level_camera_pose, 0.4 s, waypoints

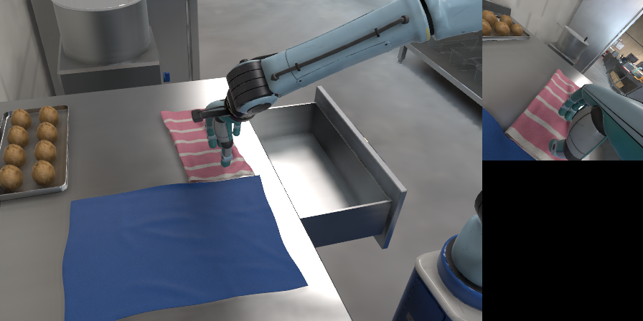R -30 621 808, -1 100 2, -34 -2 94, 50, tips 18 22 148, 25 90 149, 5 89 149, -15 90 145, -33 93 130. Camera 1509, 2 63 78, 100 -3 0
R492655452499600502466498594050t500500500i500500500m500500500r500500500l500500500

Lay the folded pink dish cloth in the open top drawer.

R492660452499600502466498594050i501500500
